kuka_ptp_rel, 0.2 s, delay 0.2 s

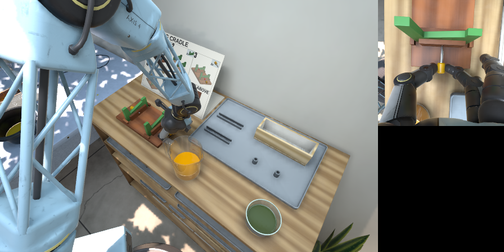R joints 38 32 -5 123 54 32 -36, 549 -295 42, 32 23 -92, 59 -81 0, 12, tips 0 -19 175, 30 95 176, 0 17 178, -30 95 176. Torso joints 516. Base. Camera -10 -265 756, 62 -13 -78, -25 -97 -4

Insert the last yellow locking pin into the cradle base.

PTP_REL {A1 0.06, A2 -0.04, A3 0.00, A4 0.05, A5 0.05, A6 0.03, A7 -0.10}
GRIP(0.3)
